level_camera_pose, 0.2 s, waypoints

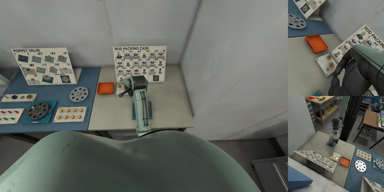R -103 708 477, 0 100 1, -46 -1 89, 2, tips 22 40 129, 25 68 131, 8 54 76, -13 51 67. Base. Head 34 58. Camera 878, 0 85 53, 100 0 0
R474677369500600501454499589002t500500500i500500500m500500500r500500500 B500500500 E500500

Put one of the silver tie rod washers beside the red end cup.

R484671359500600500466500594000t501508496i501493496r500500501 E499500
